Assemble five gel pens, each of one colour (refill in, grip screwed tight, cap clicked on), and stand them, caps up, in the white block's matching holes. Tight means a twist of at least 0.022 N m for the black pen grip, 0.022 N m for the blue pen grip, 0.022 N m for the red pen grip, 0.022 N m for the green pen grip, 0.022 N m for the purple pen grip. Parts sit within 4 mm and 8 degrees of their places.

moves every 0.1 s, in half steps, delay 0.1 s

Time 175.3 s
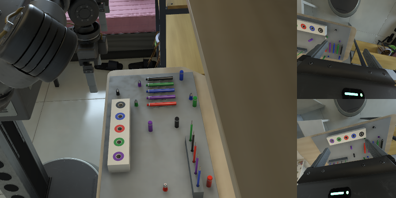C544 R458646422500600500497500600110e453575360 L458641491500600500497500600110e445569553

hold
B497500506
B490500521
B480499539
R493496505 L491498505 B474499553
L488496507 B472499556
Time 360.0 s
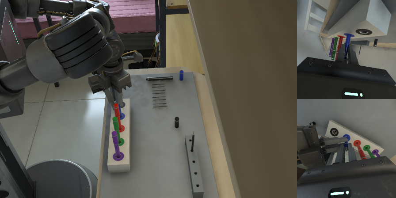C544 R469681433500600500558500419011e465587376 L468689433540548422589500545011e439666550

R497500501500630500500e501502498
R500500500502632501500
R500500500502632501500e502502496
R500500500499632502500
R499500502499630502500
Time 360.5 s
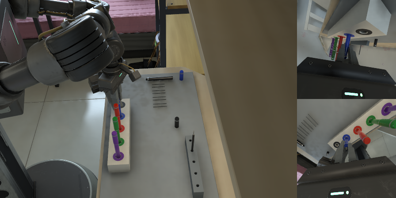C544 R469681433500600501454501411011e465588375 L468689433539549422589500545011e439666550

R499500502500632500500e502506501
R499500502500632500500
R498500499500630500500e500502500
R498500499502632501500
R500500500500630500500
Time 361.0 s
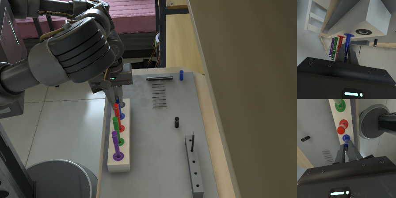C544 R468681433500600500400500501011e466589376 L468689433540548422589500545011e439666551

R500500500500626500500e502502501
R500500500500616500500
R499500502500588500500
R500500500500556500500
R500500500502528501500
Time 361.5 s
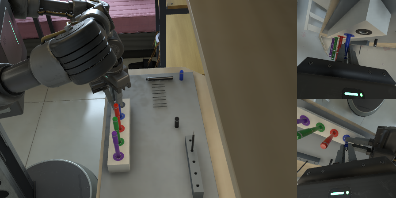C544 R468681433500600500440500580011e466590375 L468689433540548422589500545011e439666550

hold
hold
hold
R499500502500496500515
R500500500500486500513
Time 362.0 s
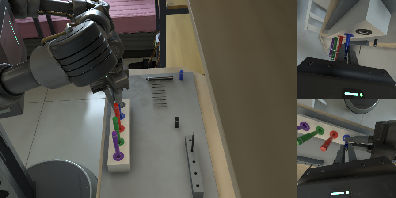C544 R469681433500600501447500585011e466591375 L468689433540548422589500545011e439666550

R500500500500460500500e496494503
R500500500500430500500
R497500501500400500500
R499498502500382500500e497494501
R500500500500372500500
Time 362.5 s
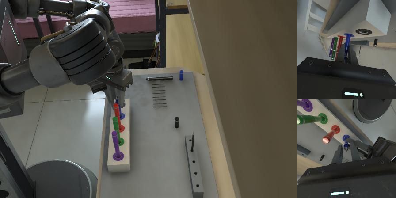C544 R468681433500600500412500547024e466590375 L468689433540548422589500545011e439666550

R500498500501368498500
R498500499501370498500e497494501
R500500500500368500500
R500500500498370499500
R500500500500368500500e496494503
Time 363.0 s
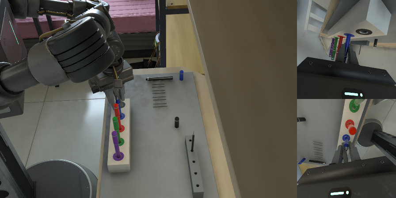C544 R468681433500600500419500442024e465589375 L468689433540548422589500545011e439666550

R500500500501368498500
R500500500500368500500
R500500500500368500500e498494504
R500500500500368500500
R500498500501368498500
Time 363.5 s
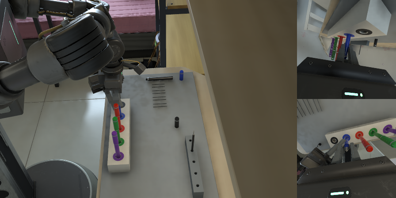C544 R468681433499600500515500401024e465588376 L468689433540548422589500545011e439666550

R500498500501368498500e496494500
R500500500500370500500
R500500500500370500500
R500500500500368500500e497494501
R500500500500368500500
